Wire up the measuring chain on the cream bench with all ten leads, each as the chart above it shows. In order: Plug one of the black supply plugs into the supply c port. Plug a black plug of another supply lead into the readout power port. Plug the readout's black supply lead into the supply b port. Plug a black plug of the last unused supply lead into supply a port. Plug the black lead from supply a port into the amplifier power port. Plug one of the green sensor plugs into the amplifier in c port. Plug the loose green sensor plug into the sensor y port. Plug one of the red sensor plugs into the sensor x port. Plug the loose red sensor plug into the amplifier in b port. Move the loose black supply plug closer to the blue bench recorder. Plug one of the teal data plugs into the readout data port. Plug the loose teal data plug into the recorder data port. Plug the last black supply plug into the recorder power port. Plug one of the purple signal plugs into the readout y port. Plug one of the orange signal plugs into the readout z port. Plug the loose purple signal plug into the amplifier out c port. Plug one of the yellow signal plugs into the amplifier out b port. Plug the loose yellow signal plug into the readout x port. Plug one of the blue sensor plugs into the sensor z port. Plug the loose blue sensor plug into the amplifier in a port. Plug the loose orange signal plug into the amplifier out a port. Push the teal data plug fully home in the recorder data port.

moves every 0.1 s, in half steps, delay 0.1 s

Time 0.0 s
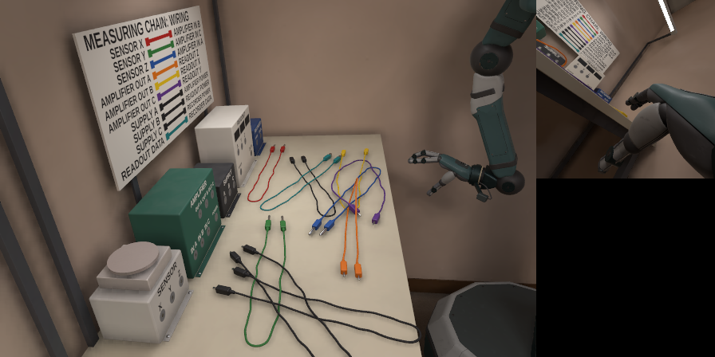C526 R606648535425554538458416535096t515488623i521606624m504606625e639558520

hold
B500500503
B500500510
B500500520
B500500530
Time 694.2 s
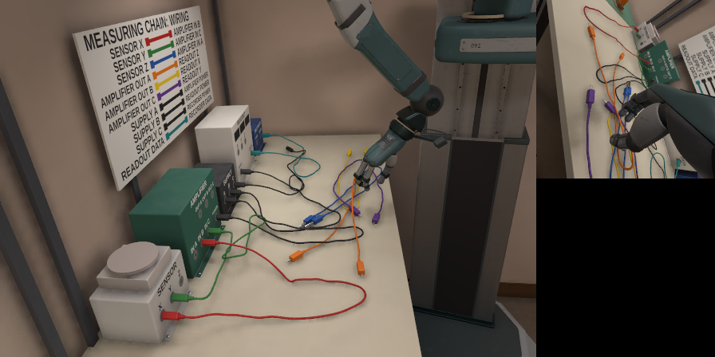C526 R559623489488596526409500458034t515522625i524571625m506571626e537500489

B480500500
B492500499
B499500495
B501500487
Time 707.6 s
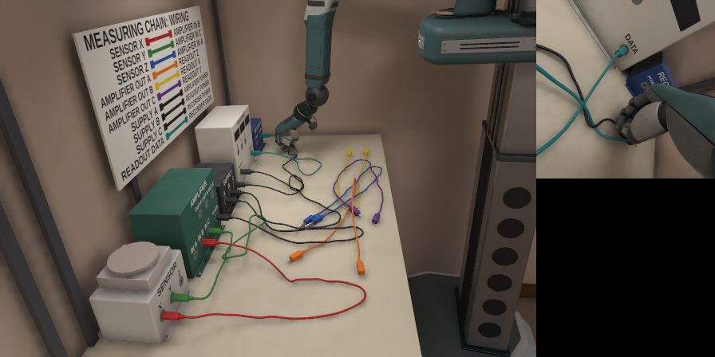C526 R505637589506596528402500521000t517542622i523556624m506558624e545499564

Rt498480503m500512502
Rt499487501i501509501m500506501
Rt500497500i501506501
Ri501505501
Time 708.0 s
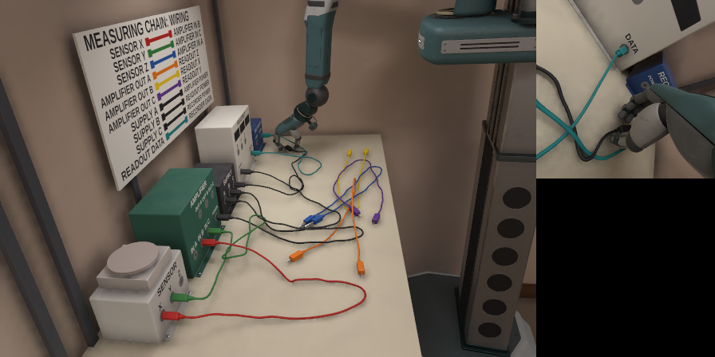C526 R505637589506596528402500521029t515523624i523567625m506569626e545499564

R502502512500502500500t500502500i501505501
R506504532500506500500
R507504536499506498500t500512500i500490501m500488500
R506504519499504498500t501513497i499494499m500493498
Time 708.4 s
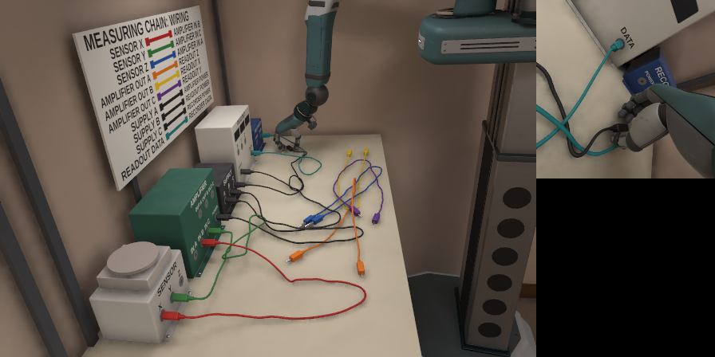C526 R506637594507596528403500524024t515527624i524567626m506566626e546499566

R504506507t503528490i498485495m500486494
Rt505536482i497480491m499482490
Rt504531485i498483494m499483492
hold
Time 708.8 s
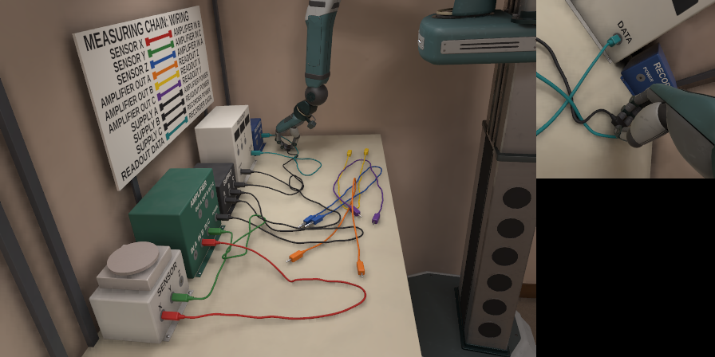C526 R506637594507596527403500525008t516538622i523560624m506560624e546500566

hold
Rt503531484i497483493m499483492
hold
hold
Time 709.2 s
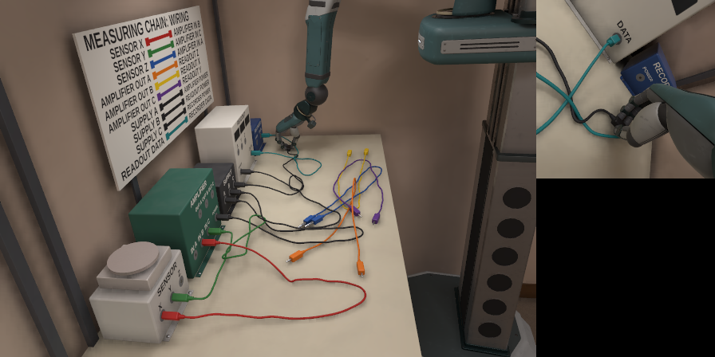C526 R506637594507596527403500525008t517537623i524560624m508560624e546499566

R500500500500500500500
hold
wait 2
Rt503531485
Rt502523491i498488496m498488495
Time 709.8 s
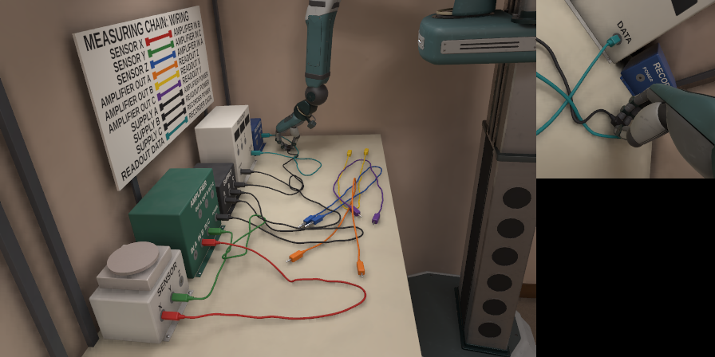C526 R506637594507596527403500525008t517537623i524560624m508560624e546499566

Rt500506498i499498499m498497498
Rt499493501i500505500m499504500
Rt499491501i500506501m499505501
Rt499491501i500505501m500505501
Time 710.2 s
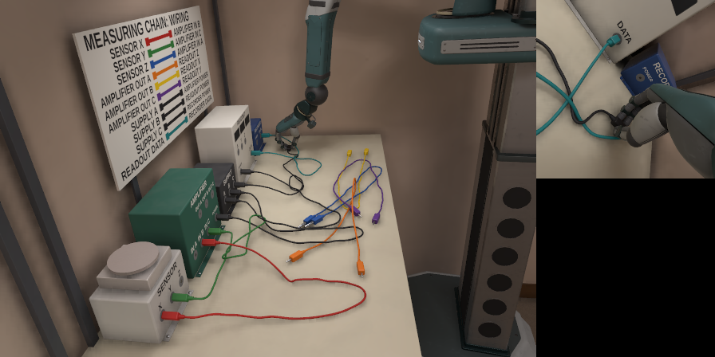C526 R506637594507596527403500525014t516534623i524562624m507563625e546499566

R500500500t499493501i500505501
R496502495504494499500t500498500m500501500
R494502489506490498500t500506500i501497501m500495500
R495502491i501496500
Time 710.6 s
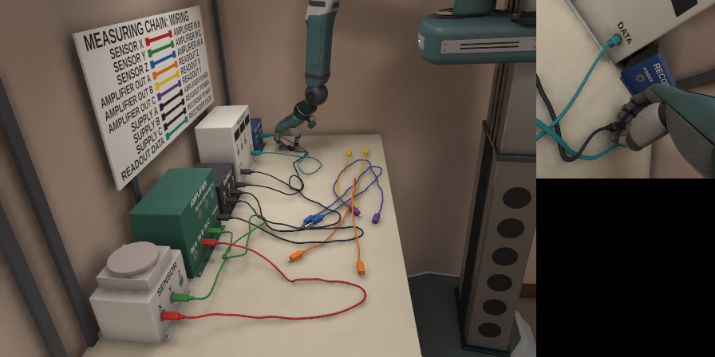C526 R505637594506595529402500522024t515527624i523566625m507566625e546499565

R499504496i500495500m500495500
Rt501500500i500494500m500499500
Rt501513496i499493498m499493497
Rt503527489i498486495m499486494
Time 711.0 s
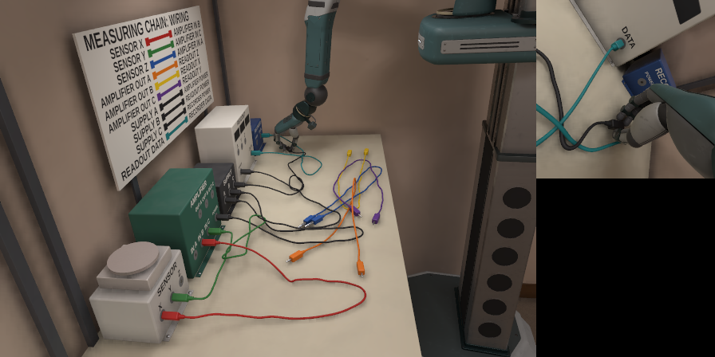C526 R505637593506595530402499521014t515532624i524560626m506562626e545499565

Rt504536482i497483492m499482491
hold
Rt505531484
Rt506531484i496482492m498485492
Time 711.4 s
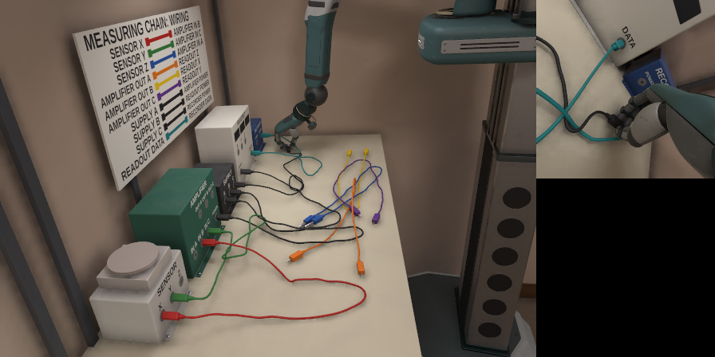C526 R505637593506595530402500521004t514539622i524559625m507557624e545499565

Rt506530485i496482493m498485493
Rt506529486i497483493m500486493
R500500500500500500500
R500502500
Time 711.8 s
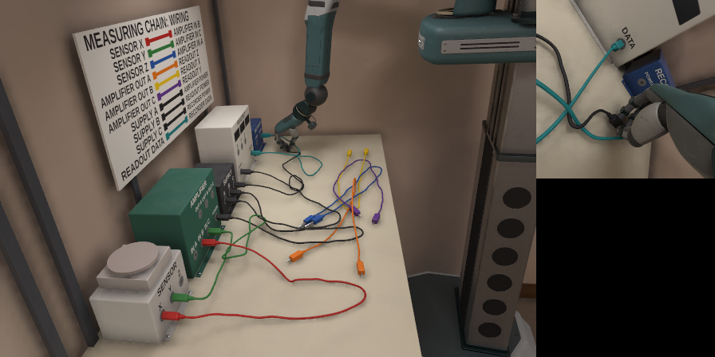C526 R505636593506595530402499520003t513539622i525559625m506556624e545499565

Rt506529486i495482493m499485493
hold
hold
R500500500500500500500t505530485i496481492
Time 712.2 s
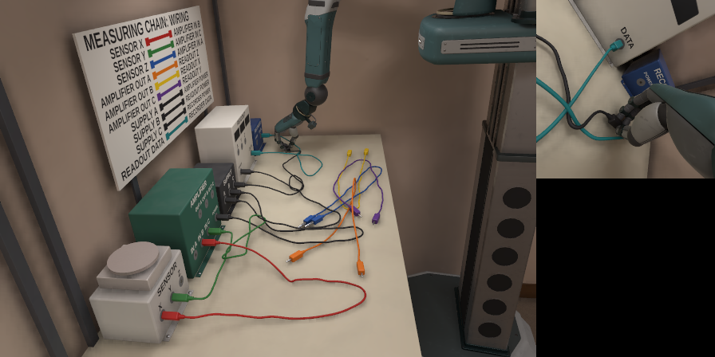C526 R505636593505595531402499520003t514539622i525559626m509556624e545499565

hold
hold
hold
hold
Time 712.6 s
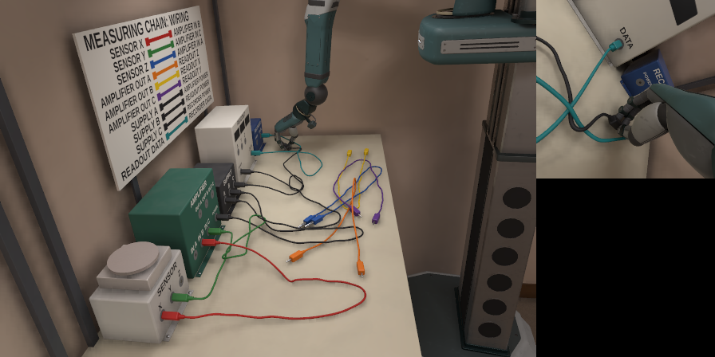C526 R504636593505595531402499521000t509545621i527557625m508551622e545499565

Rt507522489i496490496m496487494
Ri497493497m496486493
R500500500m497485492
Rt506515493i500496498m498488494
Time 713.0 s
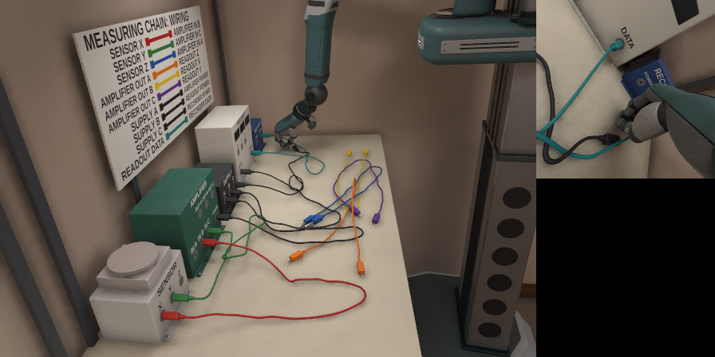C526 R505636593506595531402499520000t512549620i521547622m508555625e545499565

Rt504498500i502507501m499499497
Rt504480504i503517503m501510500
Rt503477504i502516503m500512501
Ri501514502
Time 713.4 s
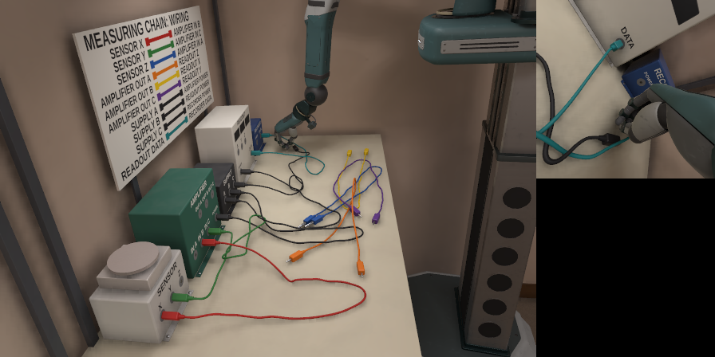C526 R505636593506595531402499520005t514539622i524558624m506561624e545499565

hold
hold
hold
R500502492500498500500i499500500
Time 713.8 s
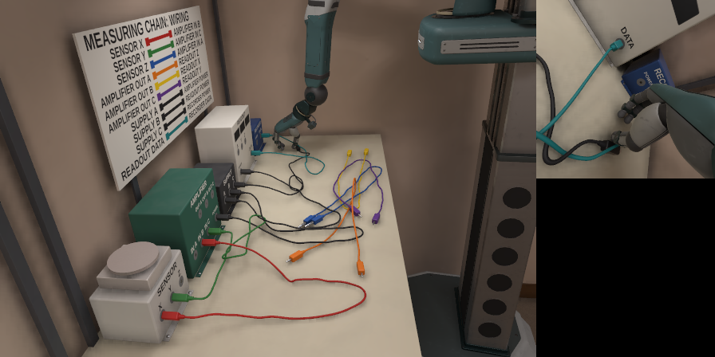C526 R504636593506595531402499520026t515526624i524568625m506568626e545499565

R500504481499496498500
R501504483
hold
hold
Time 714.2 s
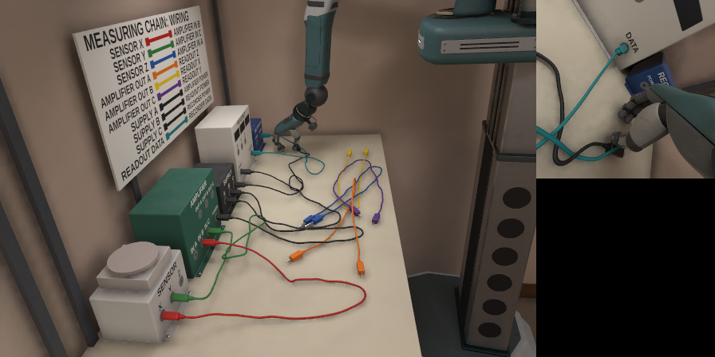C526 R505637590506595530402500519027t515526624i523568625m506568626e545499564

hold
R500488500
R503476501t500498500i501502500m500502499
R511468501500502500500
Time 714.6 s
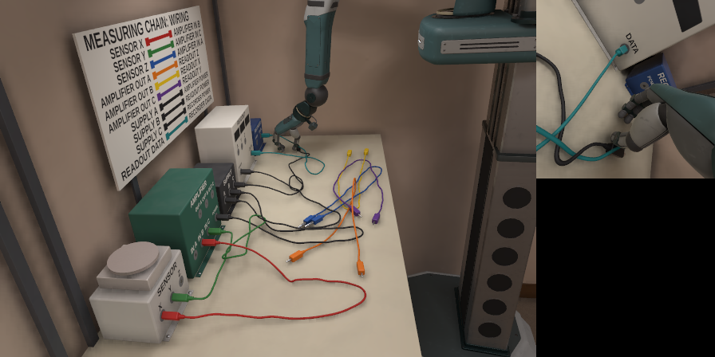C526 R505636590506595530402500519027t515526624i523568625m506568626e545498564

R523466501498504501500i500501500
R537470503497508499500
R545478505496510499500
R543486503498510501500
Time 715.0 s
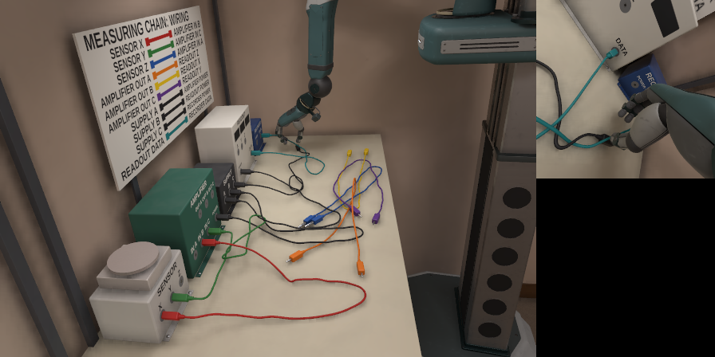C526 R511628591507596529403500523030t515524624i524569625m506570625e547489566

R535492504498508501500
R520496504
hold
R503500501
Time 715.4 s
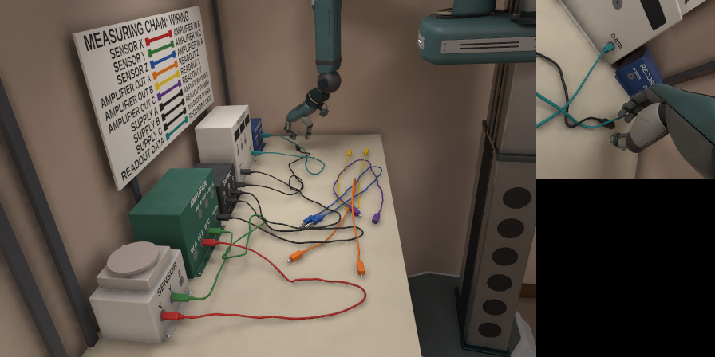C526 R517627591508596527404500527030t515524624i524569625m506570625e549488567

hold
R501500502
R495504510500502500500t500506499i500497499m500498499
R491508519498504501500t500500501i500501500m500501500
R488510527498506501500t501508499i500497500m500497500
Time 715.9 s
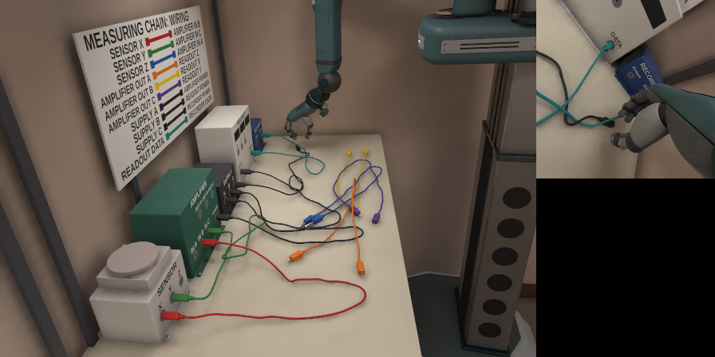C526 R516627593508596527404500528027t515527624i524568625m506569624e549489568

R485512532498506501500t501516496i499493499m500492498
R486518529t500503499i500499500m500499500
R490522522500504500500t499492501i500503500m500502501
R493522513t499489503i501505501m500504502
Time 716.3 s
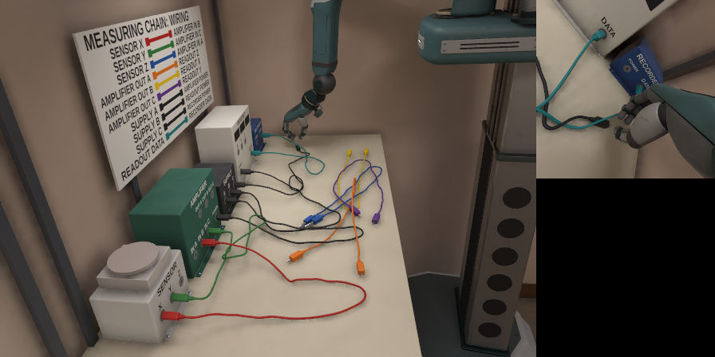C526 R513631599509596525405500532016t516534622i523565625m506566624e550493570

R499524503
R501522496
R500518492500498500500
R500512487
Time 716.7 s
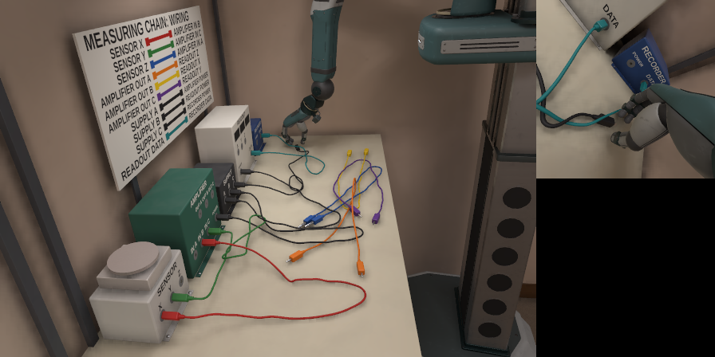C526 R513636599509596525405500532028t515525625i524569625m506568625e549498570

R501506483500498500500
R502502479500496500500i500499500
R502502479500496500500
R500502479500496500500
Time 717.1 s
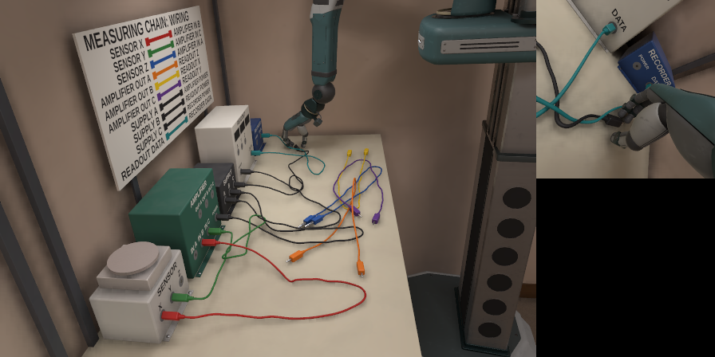C526 R513637595508596525405500530028t515525625i524568625m506568625e548498569

R500502481500496500500
R502502485
R500502487500498500500
hold
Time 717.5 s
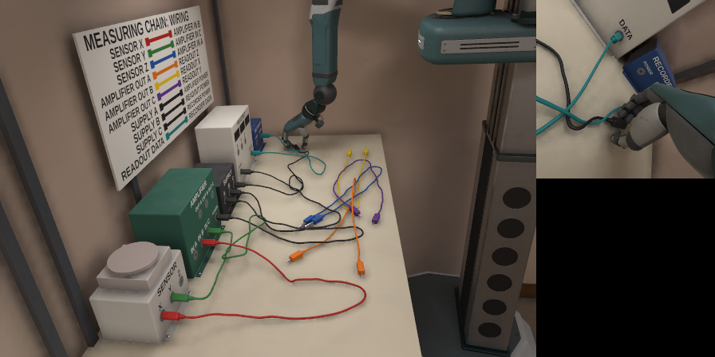C526 R513637592507596526404500528028t515525625i524568625m506568626e547498567

Ri500501500
hold
hold
hold
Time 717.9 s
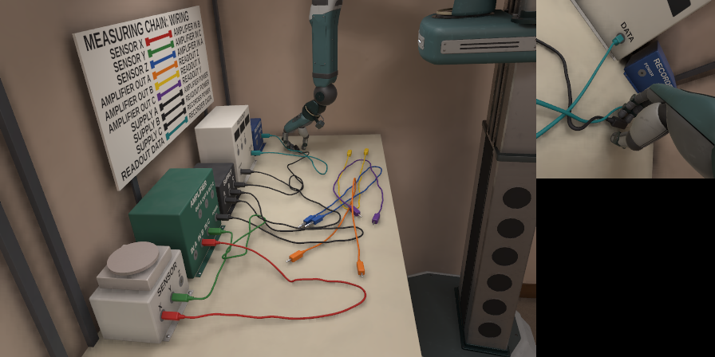C526 R513637591507596526404500528028t515525625i524568625m506568626e547498567

hold
R495502491499498498500
R491502484499496498500
R492502488i500501501
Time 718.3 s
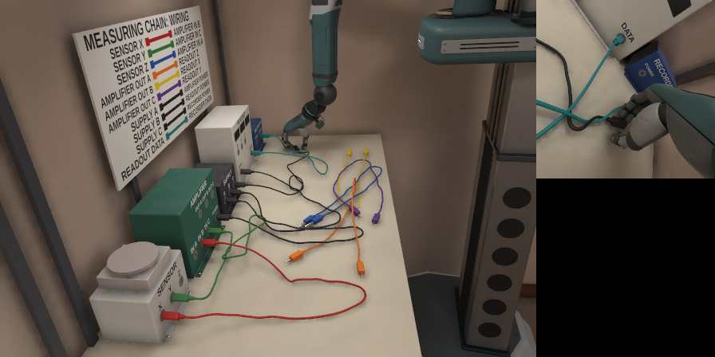C526 R512637590507596526404500527028t515525625i523568625m506568626e546498566

R497502497500498500500t500507500i500497501m500495500
Ri501496501
R500504500t500506500i501494500m500494500
Rt500506499i500493499m500494499
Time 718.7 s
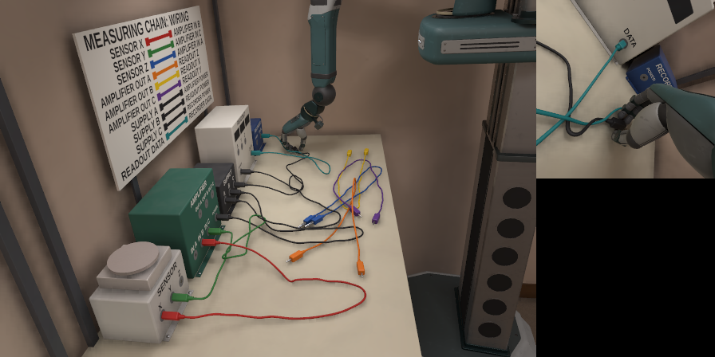C526 R511637589507596526403500526019t515531625i524565626m506564626e546498566

Rt500506499i500492499m500494499
Rt500503500m500494500
Rt501504499i500498499m500498499
Rt502514495i499493497m500494497
